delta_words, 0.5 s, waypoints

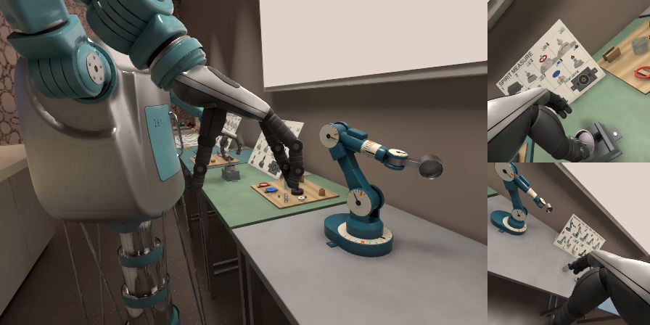R -7 101 341, 0 100 0, 100 0 -2, 96, tips 15 -12 123, 21 106 124, 4 106 125. L -83 279 1403, 0 100 0, -90 -1 -43, 65, tips 15 -6 125, 21 -86 125, 4 -86 126. Base. Camera 1264, -2 23 97, 100 7 0

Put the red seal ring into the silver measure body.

R right 1 L right 79 down 3 near 98 ccw 33 close 1t500499500i500499500m500499500 B500500500
